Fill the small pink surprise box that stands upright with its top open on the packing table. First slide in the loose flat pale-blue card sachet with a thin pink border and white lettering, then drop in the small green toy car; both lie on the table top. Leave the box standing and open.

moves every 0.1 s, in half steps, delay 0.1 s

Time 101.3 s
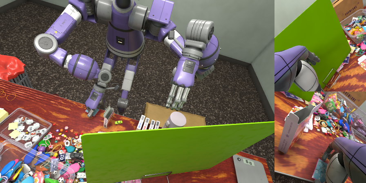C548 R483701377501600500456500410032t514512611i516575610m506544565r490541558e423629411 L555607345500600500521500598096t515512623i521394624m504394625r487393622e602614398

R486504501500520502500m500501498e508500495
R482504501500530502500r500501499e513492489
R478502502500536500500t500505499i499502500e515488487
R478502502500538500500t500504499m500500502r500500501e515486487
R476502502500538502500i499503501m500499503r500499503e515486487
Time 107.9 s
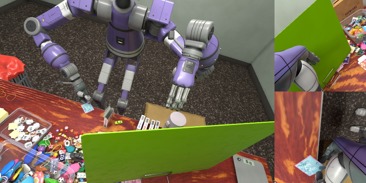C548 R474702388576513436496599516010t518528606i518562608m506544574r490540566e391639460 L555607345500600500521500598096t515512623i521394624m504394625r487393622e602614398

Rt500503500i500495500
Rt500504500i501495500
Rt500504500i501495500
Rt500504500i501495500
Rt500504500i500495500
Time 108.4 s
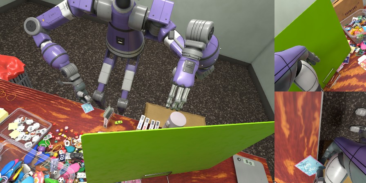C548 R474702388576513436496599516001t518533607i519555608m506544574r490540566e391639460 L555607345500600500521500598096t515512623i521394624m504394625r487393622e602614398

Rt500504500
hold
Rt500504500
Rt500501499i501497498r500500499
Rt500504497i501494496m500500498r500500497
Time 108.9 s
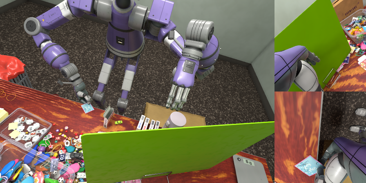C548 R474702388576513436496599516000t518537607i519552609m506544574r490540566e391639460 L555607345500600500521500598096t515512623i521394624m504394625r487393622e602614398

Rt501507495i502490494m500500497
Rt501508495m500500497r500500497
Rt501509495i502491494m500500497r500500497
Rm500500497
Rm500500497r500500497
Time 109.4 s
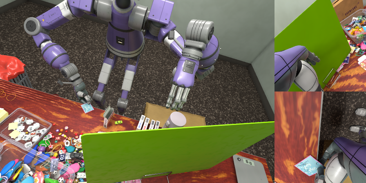C548 R474702388576513436496599516000t518537606i519550608m507544569r490540561e391639460 L555607345500600500521500598096t515512623i521394624m504394625r487393622e602614398

Rm500500497r500501497
hold
Rm500500497r500501497
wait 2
R500494500m500501498r500501499
R500484500
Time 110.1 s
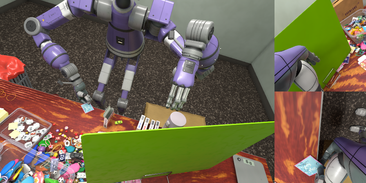C548 R474702388576513436496599516000t518537606i519550608m507544565r490542557e390639460 L555607345500600500521500598096t515512623i521394624m504394625r487393622e602614398

R504462498502504500500
R507444493504508502500
R513432491510518505500
R519430486517532509500e514516479
R525434484525546512500e534534455
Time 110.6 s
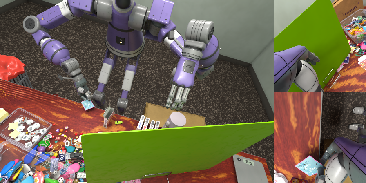C548 R476689387569519430496597522000t517537606i519550608m507545563r490542556e391639459 L555607345500600500521500598096t515512623i521394624m504394625r487393622e602614398

R526444480529556512500e557548431
R530448477533562509500
R530452475535562507500
R534452471536562503500
R534456469536560499500e596504396
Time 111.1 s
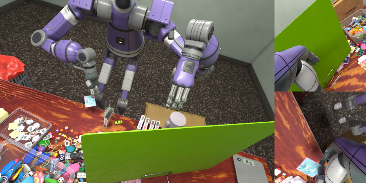C548 R481676381526545415506587548000t517537606i519550608m507545563r490542556e410650438 L555607345500600500521500598096t515512623i521394624m504394625r487393622e602614398

R538456469536562495500e582472393
R535458467536560493500e564446398
R533462465533558489500e547438414
R533464463531560483500e536434429
R533464463530562479500e534446447
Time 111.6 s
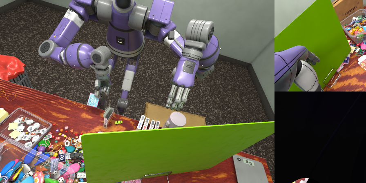C548 R489666373486570430542568560000t517537606i519550607m507545563r490542556e426637414 L555607345500600500521500598096t515512623i521394624m504394625r487393622e602614398

R531466463528560476500e529460464
R529472466524560474500e514460473
R525476466520560472500e504464480
R523476466516560469500t503509495i502491495r500501499
R522480468513558467500
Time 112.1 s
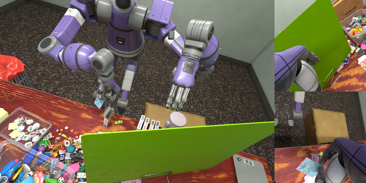C548 R497658364474590464587538533000t517537606i519550608m507545563r490543556e431628407 L555607345500600500521500598096t515512623i521394624m504394625r487393622e602614398

R518484470509558467500
R516490473505558465500
R514494475501560466500
R512496479499558466500e496546530
R509502483495554468500e497554536
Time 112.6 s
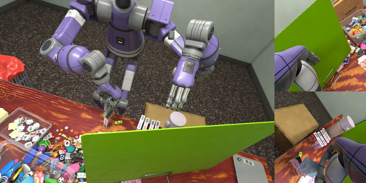C548 R502656357489597479598507482000t518537606i519549608m507545563r490543555e431636411 L555607345500600500521500598096t515512623i521394624m504394625r487393622e602614398

R507510487494550470500
R503516490494538478500
R502514494495522488500
R502510496498510496500
hold
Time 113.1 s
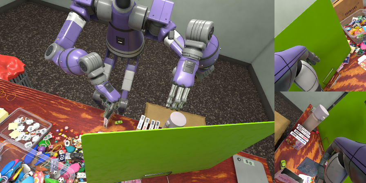C548 R503658355499597477589491456000t518537606i519549608m507545563r490543555e430645418 L555607345500600500521500598096t515512623i521394624m504394625r487393622e602614398

hold
hold
R498506502504498498500
R498514502510498495500
R498524502518500495500
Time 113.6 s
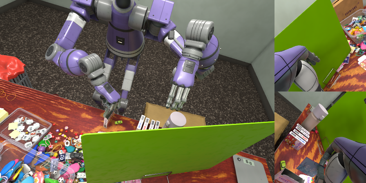C548 R503660355500598481589491456000t518537606i519549608m507545563r490543555e430645418 L555607345500600500521500598096t515512623i521394624m504394625r487393622e602614398

R500528502524500494500
R500526504522498494500
R500518504514498495500
R500510502508500497500
R500504500
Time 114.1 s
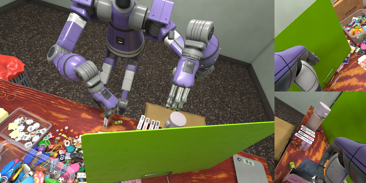C548 R503665357505600496589494455000t518537606i519549608m507545563r490543555e432646418 L555607345500600500521500598096t515512623i521394624m504394625r487393622e602614398

R500500500500500500500
hold
R498502500
R498508500
R500514500
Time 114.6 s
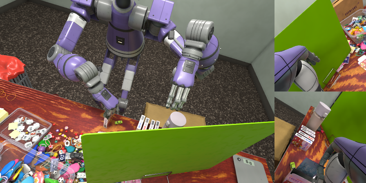C548 R503666357505600496589494455000t518537606i519549608m507545563r490543555e432646418 L555607345500600500521500598096t515512623i521394624m504394625r487393622e602614398

R500522500
R500526500
R500524500
R500516500
R500510500
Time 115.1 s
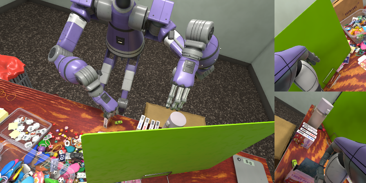C548 R503672357505600496589494455000t518537606i519549608m507545563r490543555e432649420 L555607345500600500521500598096t515512623i521394624m504394625r487393622e602614398

hold
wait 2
Lm500501500
Li498500500m500515500r500508501
Li496500500m500547485r500538496
Li495500500m501556465r502563471
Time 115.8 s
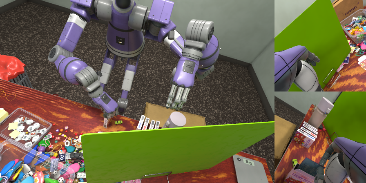C548 R503672357505600496589494455000t518537606i519549608m507545563r490543555e432649420 L555607345500600500521500598093t515512623i519394624m504413624r487405623e602614398

Li496500500m502543453r502555450
Lm502519463r503529453
Lr501506471
Lr500500490
Lr500499495
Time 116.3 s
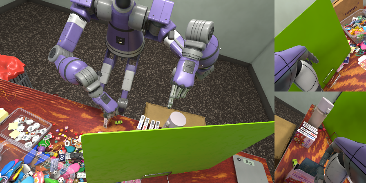C548 R503672357505600496589494455000t518537606i519549608m507545563r490543555e432649420 L555607345500600500521500598072t515512623i515395624m506457575r490460568e602614398

Rt501505498i501495497 L494506504500496502500t500495501i500510501
Rt499500500i500499500 L485518511500490506500t500489502i500516501e511500511
Rt500499500i500501500 L474540520501484510500t500489501i500516497e528498528
Rt500498500i500502501 L460570531501476514500t500489500i500513489e539498541
R502494500t501498499i500503500 L453596540501474516500t500490495i501512483e536508545
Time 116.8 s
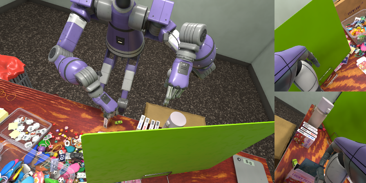C548 R503672357505600496589494455000t517535607i519551609m507545563r490543555e432649420 L550615349494600500510501600050t515500625i515414621m506457575r490459566e607614403

R502484500t500497500i499503500 L451612540501476516500t500489488i501510486e523526540
R502468498t500495501i499509500m500499504r500498504 L455616536501478514500t501488483i501509493e513540533
R500452498t500497500i499508499m500499507r500497506 L459618533501480514500t501490486i500503498
R486438501t499500500m500499508r500497507 L461620533499480512500t500493495
R462434507t500503499m500500506r500499506 L462622531499480512500t499494500i501507498m500500498r500500499
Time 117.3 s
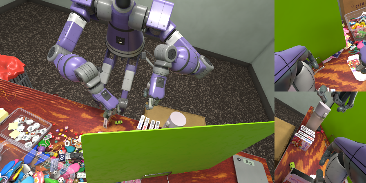C548 R503662357505600495589494455005t518531606i518560608m507543569r490540561e432645417 L538646358482598498489500599027t516483608i516426607m506457575r490459566e610624412

R431440512t500503500m500500502r500500505 L462626531499480512500t500500499i500502500m500500499r500501500
R407454520m500500502 L464624529497480512500t500499498
R391464523i500499500m500500502 L468624527497480510500m500500501r500500501
R386472525 L474620524497480510500t500497499
R384478523 L481598518496486506500t500491498i501508498m500500499r500499498
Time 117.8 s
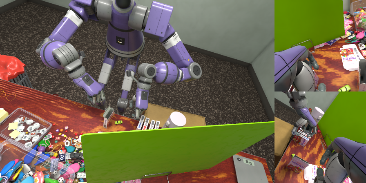C548 R476650362505600495589493455002t518534606i518560608m507543574r490540566e416641423 L528681366472596491470500595022t516480606i517428607m506457574r490460566e605643422

R382482524 L487572511498492504500t501499500i500499500m500499500r501500500
R386484523 L494542504r500501500
R391488523 L498518502t500503501i499495501m500500501r500500501
R409492519 L500504500
R437494513
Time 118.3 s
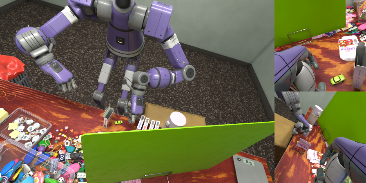C548 R450646367505600495589493455002t518534606i518560608m507543574r490540566e400637436 L527689367471595490468500595022t517479607i517427607m506456574r490460566e602648426

R464496507
hold
hold
hold
L490510497
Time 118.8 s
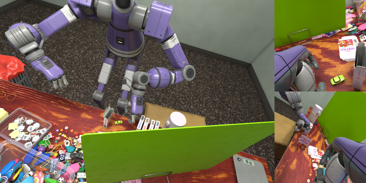C548 R446646368505600495589494455002t518534606i518560608m507543574r490540566e398636438 L527689367471595490468500595022t516479607i517427607m506456574r490459566e602648426

L479524492
L467538487
L461548487
L469546490498498500500
L482538495
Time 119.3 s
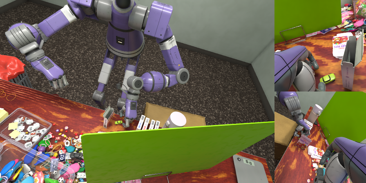C548 R446646368505600496589494455002t518534606i518560608m507543574r490540566e398636437 L519698364471595490468500595022t516479607i517427607m506456574r490459566e594655426

L494526498
L498518500
L500510500
hold
hold
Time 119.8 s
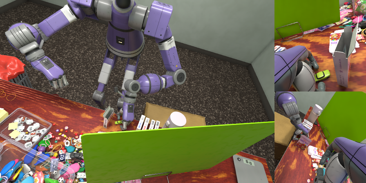C548 R446646368505600496589494455002t518534606i518560608m507543574r490540566e398636437 L518702364470595489467500595021t517478606i517427607m506456574r490459566e592657427

Lt500498500i500503500
Lt501492500i501508500
Lt501488500i501512500
Li502512500
Li501505500
Lt499501501i500501500
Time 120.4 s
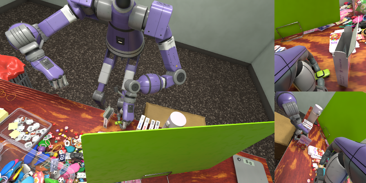C548 R446646368505600496589494455002t518534606i518560608m507543574r490540566e398636437 L518702364470595489467500594008t518470607i518437608m506457574r490459566e592657427

Lt499505499i500502498m500500498r500500498
Lm500500497r500500497
Lt500501500i501505499m500500497
Lm500500497r500500497
Lm500500497
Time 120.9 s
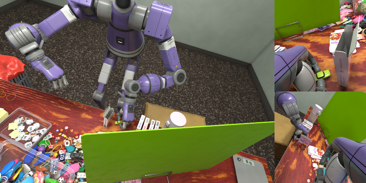C548 R446646368505600496589494455002t518534606i518560608m507543574r490540566e398636437 L518702363471595489467501594009t518472606i518440608m506457571r490459563e592657427

Lr500499498
hold
hold
L500498500e501496492
L500488500
L500466500
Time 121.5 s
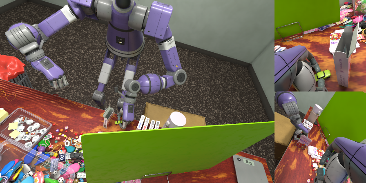C548 R446646368505600496589494455002t518534606i518560608m507543574r490540566e398636437 L518701364471595490467500594008t518472607i519440608m506457569r490458561e593656426

L500440498
L500418498
L498400496e499480464
L494396496504498498500e486480453
L490396495506494498500e467486442
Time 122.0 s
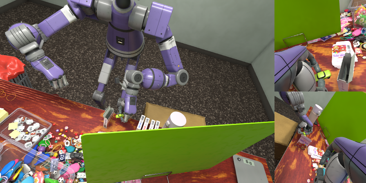C548 R446646368505600496589494455002t518534606i518560608m507543574r490540566e398636437 L518680363471595490466500594008t518472607i519440608m506457569r490458561e592652418

R498502500 L484410495509484493500
L480430496515478489500e424490424
L474454498515480491500e460432401
L488476499513480493500e502382398
L504490498511478493500e510386421
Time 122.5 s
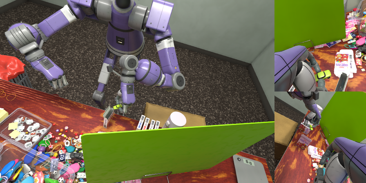C548 R445646368505600496589494455002t518534606i518560608m507543574r490540566e398636438 L513664363478598495452494587008t518472607i519440608m506457569r490458561e582640397

L502490498513480493500e495410442
L496490496513480493500e482422451
R500500500 L492488495519472492500e470416452
L490484495528462494500e458414453
L488484495532458495500e455428464
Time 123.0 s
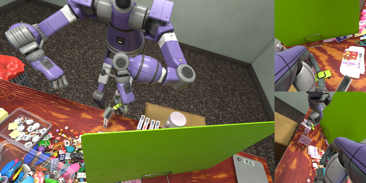C548 R446646368505600496589494455002t518534606i518560608m507543574r490540566e398636438 L512660362485598508428483568008t518472607i519440608m506457569r490458561e577617383

L488486495532456495500e458446473
L488490497532456497500e462462481
L488496497532456501500e471468486
L490498497530454504500e477468490
L492498497528454504500e481468491
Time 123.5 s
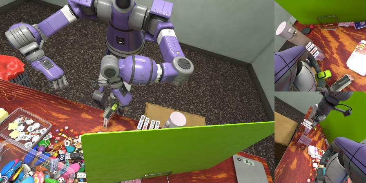C548 R446646368505600496589494455002t518534606i518560608m507543574r490540566e398636438 L509659362478594526410470531008t518472607i519440608m506457569r490458561e568606378

L492502499528454504500e483472493
L492504499528454504500e486476495
L492504499528454504500e486478495
L492506501526454504500e488482495
L492508501526454502500e490486497
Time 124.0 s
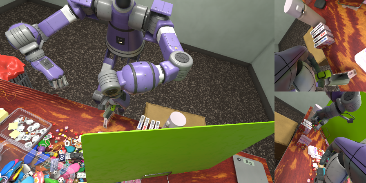C548 R446646368505600496589494455002t518534606i518560608m507543574r490540566e398636438 L506659362462585537408466483008t518472607i519440608m506457569r490458561e564600377

L492508501528454502500e492490499
L494510500530454502500e492494499
L494512500530456504500e494498498
L494514500531456506500e500512500
L494514500531458506500
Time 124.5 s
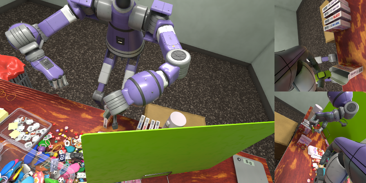C548 R446646368505600496589494455002t518534606i518560608m507543574r490540566e398636438 L504662362444573538425475439008t518472607i519440608m506457569r490458561e563599377

L496516502533458509500
L496516502533460513500
L498516502532462518500
L498516502530466522500
L498518504528476528500
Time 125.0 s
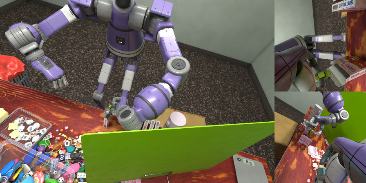C548 R446646368505600496589494455002t518534606i518560608m507543574r490540566e398636438 L502665363423554534454490412008t518472607i519440608m506457569r490458561e568610379

L498518502525486532500
L498516502520494528500
L498510502512500521500
L498504500505502512500
hold
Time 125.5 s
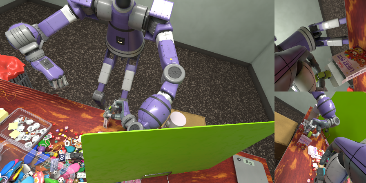C548 R446646368505600496589494455002t518534606i518560608m507543574r490540566e398636438 L501667363412531535461494408009t518472607i519440608m506457569r490458561e566620381

hold
hold
L500508502
L500518502
L500528502
L502530502
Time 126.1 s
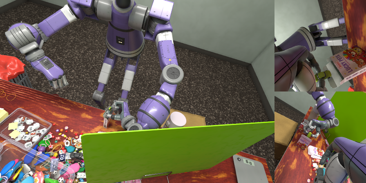C548 R446646368505600496589494455002t518534606i518560608m507543574r490540566e398636438 L501670363412531536461494408009t518472607i519440608m506457569r490458561e564622381

L500524502
L500516500
L500508500
L500504500
hold
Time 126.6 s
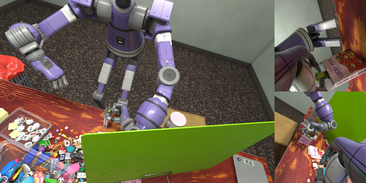C548 R446646368505600496589494455002t518534606i518560608m507543574r490540566e398636438 L501674364412531536461494408009t518472607i519440608m506457569r490458561e562624382

hold
Lt499499499i500501500
Lt500500499
Lt500501500i500499500
Lt500502500
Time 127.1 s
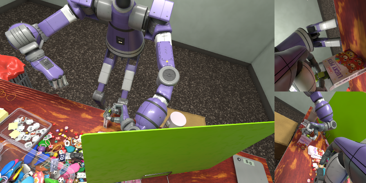C548 R446646368505600496589494455002t518534606i518560608m507543574r490540566e398636438 L501674364412531536461494408009t518472606i518440608m506457569r490458561e562624382

Lt500503501i500497500
Lt499503500i499493500m500500502r500501502
Lt500501500m500500504r500501503
Lt500498500m500500504r500501504
Lt500498500m500500503
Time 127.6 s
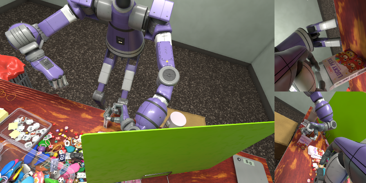C548 R446646368505600496589494455002t518534606i518560608m507543574r490540566e398636438 L501674364412531536461494408015t517475607i518433608m506457572r490460564e562624382

Lm500500502r500500502
L500498500
L502488500r500500501
L504474500
L508452501
L513432507
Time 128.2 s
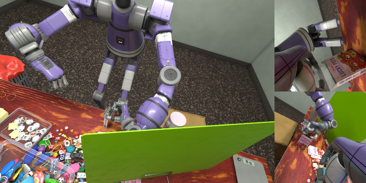C548 R446646368505600496589494455002t518534606i518560608m507543574r490540566e398636438 L502671364412531536461494408014t517473607i518433608m506457574r490460566e566621381

L520418518
L526412528e573450510
L524430528
L516454523
L507476511
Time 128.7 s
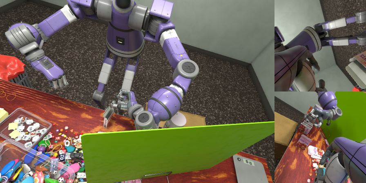C548 R446646368505600496589494455002t518534606i518560608m507543574r490540566e398636438 L507651369412531535461494408014t517473607i518433608m506457574r490460566e582611384

hold
L502500500
L500500500
hold
hold
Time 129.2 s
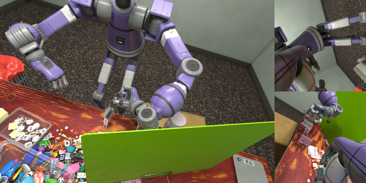C548 R446646368505600496589494455002t518534606i518560608m507543574r490540566e398636438 L507649370412531536461494408014t517473607i518433608m506457574r490460566e583611384

hold
hold
hold
hold
hold
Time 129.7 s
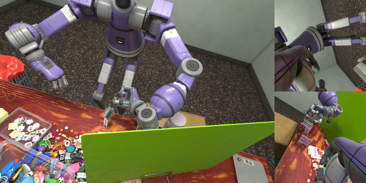C548 R446646368505600496589494455002t518534606i518560608m507543574r490540566e398636438 L507649370412531536461494408014t517473607i518433608m506457574r490460566e583611384

done
